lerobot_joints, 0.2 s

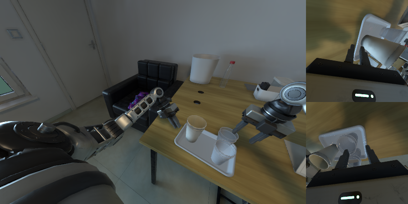R joints 76 20 -66 74 79 -96 -131, 531 -72 133, 0 19 -98, 0 -98 -19, 51. L joints 34 28 -14 78 76 -98 -163, 495 188 44, 0 -69 -73, 0 -73 69, 17. Torso joints 332. Base. Head 38 35. Camera 110 54 473, 65 50 -57, 62 -79 0
{"right_j1.pos": 75.9, "right_j2.pos": 20.2, "right_j3.pos": -65.8, "right_j4.pos": 73.6, "right_j5.pos": 78.5, "right_j6.pos": -95.7, "right_j7.pos": -130.6, "right_grip.pos": 46, "left_j1.pos": 34.4, "left_j2.pos": 27.7, "left_j3.pos": -14.4, "left_j4.pos": 78.3, "left_j5.pos": 75.7, "left_j6.pos": -97.6, "left_j7.pos": -162.8, "left_grip.pos": 15, "t1.pos": 332.1, "forward.pos": 0.0, "left.pos": 0.0, "turn_left.pos": 0.0, "pan.pos": 38.0, "tilt.pos": 35.0}

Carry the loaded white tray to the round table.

{"right_j1.pos": 71.1, "right_j2.pos": 27.7, "right_j3.pos": -61.5, "right_j4.pos": 78.3, "right_j5.pos": 82.3, "right_j6.pos": -92.2, "right_j7.pos": -134.3, "right_grip.pos": 43, "left_j1.pos": 34.4, "left_j2.pos": 27.7, "left_j3.pos": -14.5, "left_j4.pos": 78.3, "left_j5.pos": 75.7, "left_j6.pos": -97.6, "left_j7.pos": -162.8, "left_grip.pos": 15, "t1.pos": 332.2, "forward.pos": 0.2, "left.pos": 0.0, "turn_left.pos": 0.0, "pan.pos": 38.0, "tilt.pos": 35.0}
